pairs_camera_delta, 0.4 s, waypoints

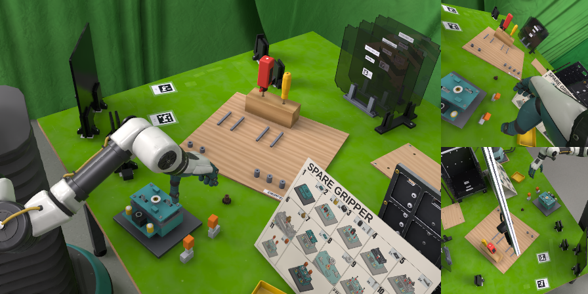R -73 97 1145, -3 75 66, 67 -47 58, 79, tips 15 0 124, 21 94 125, 4 94 125, -12 94 121, -27 92 108. Base. Camera 1088, 3 -75 -66

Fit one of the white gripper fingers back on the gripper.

grip=+17 thumb thumb_x=+0 thumb_y=-11 thumb_z=-1 index index_x=+3 index_y=+11 index_z=-1 middle middle_x=+2 middle_y=+12 middle_z=+0 ring ring_x=+2 ring_y=-54 ring_z=-44 little little_x=+6 little_y=-51 little_z=-24 | base forward=+0 left=+0 turn_left=+0.0
